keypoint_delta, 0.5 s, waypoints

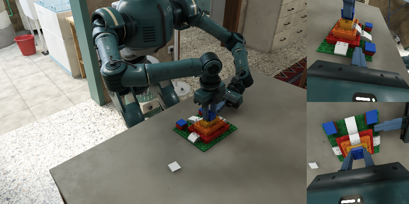R 181 542 711, 8 99 7, 78 -10 62, 30. L 221 605 800, -71 42 -57, -62 1 78, 0. Base. Camera 626, -2 56 83, 100 4 0

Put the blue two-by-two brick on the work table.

R495493495533497525485501488 L501502501499503501499503501
